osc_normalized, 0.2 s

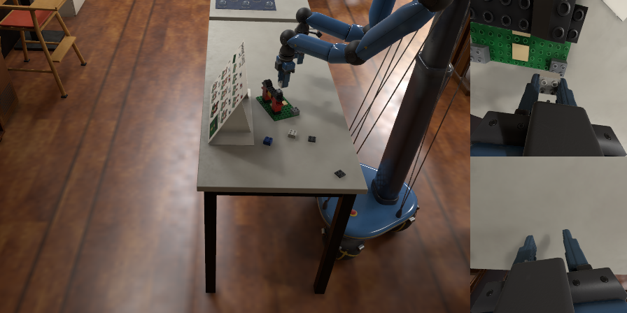R 396 -316 97, 0 0 -100, 25 -97 0, 46. L 486 -123 81, 0 0 -100, 39 -92 0, 30. Base. Camera 777 1620 1203, -4 -74 -67, -100 2 4

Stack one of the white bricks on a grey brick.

[0.000, 0.000, 0.000, 0.000, 0.000, 0.000, 0.01, 0.048, -0.059, -0.078, 0.000, 0.000, 0.000, 0.99, 0.000, 0.000, 0.000]
